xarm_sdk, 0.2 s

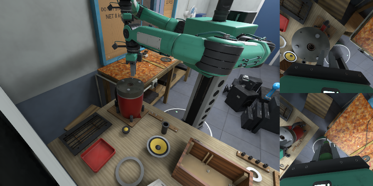R 499 -297 401, 0 0 -100, -26 -97 0, 29. L 567 -52 260, -1 0 -100, -66 -75 1, 15. Base. Camera 838 515 602, -39 -69 -61, -88 46 4
right.set_servo_cartesian([499.0, -297.0, 401.1, 179.8, 0.1, -14.8])
right.set_gripper_position(224)
left.set_servo_cartesian([566.7, -51.6, 260.0, 179.6, 0.4, -41.0])
left.set_gripper_position(116)
base.move(0.0, 0.0, 0.0)

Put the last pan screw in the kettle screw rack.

right.set_servo_cartesian([498.9, -296.4, 401.5, 179.7, 0.1, -14.8])
right.set_gripper_position(0)
left.set_servo_cartesian([570.7, -57.4, 250.4, 180.0, 0.0, -52.9])
base.move(0.1, -0.1, 0.0)
